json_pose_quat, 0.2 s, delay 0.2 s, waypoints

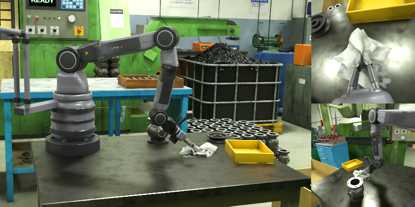R 421 197 819, 54 54 -65, 71 -71 0, 3. Camera 994 -1300 1274, -44 88 -18, 89 45 3
{"arm": {"position": [0.421, 0.197, 0.819], "rotation": [0.161, -0.839, -0.346, -0.387], "gripper": 0.003}}

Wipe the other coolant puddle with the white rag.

{"arm": {"position": [0.360, 0.180, 0.819], "rotation": [0.163, -0.838, -0.350, -0.384], "gripper": 0.000}}
